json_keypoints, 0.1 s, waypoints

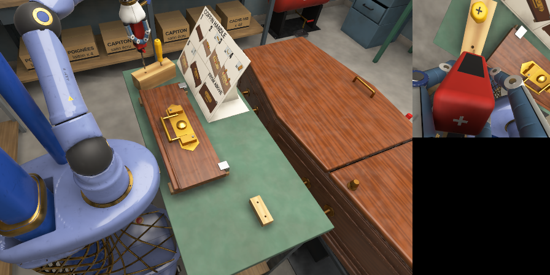R 303 455 244, 6 0 -100, 9 -100 0, 28, tips 0 -47 146, 12 2 148, 5 5 142. Base. Camera 187 -467 809, 25 56 -79, 92 -38 2
{"arm": {"points": [296.3, 455.3, 363.5, 301.2, 479.5, 243.6, 305.8, 431.4, 243.8], "thumb": [0.0, -47.5, 146.0], "index": [12.1, 2.2, 148.1], "middle": [4.6, 4.8, 142.2]}, "base": [0.0, 0.0, 0.000]}

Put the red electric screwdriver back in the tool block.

{"arm": {"points": [295.8, 461.7, 355.1, 300.5, 489.9, 235.5, 305.8, 436.4, 235.1], "thumb": [0.0, -15.2, 137.3], "index": [-24.7, -18.4, 115.9], "middle": [25.6, -14.6, 117.7]}, "base": [0.5, 0.7, 0.000]}
